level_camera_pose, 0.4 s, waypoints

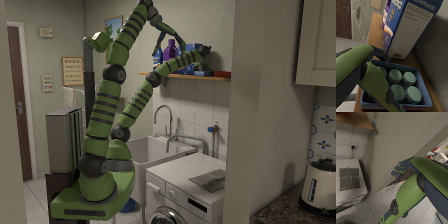R -3 -36 1300, 0 100 0, 100 0 -7, 118, tips 15 -28 141, 23 110 144, 6 110 144. L 280 72 1905, 53 65 54, 73 -3 -68, 118, tips 16 27 141, 23 -110 144, 6 -110 144. Camera 750, 0 19 98, 100 -1 0
R499491575500600500600500493118t500500500i500500500m500500500 L570518726553565554573497432118t500500500i500500500m500500500

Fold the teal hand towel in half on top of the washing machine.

L562511721
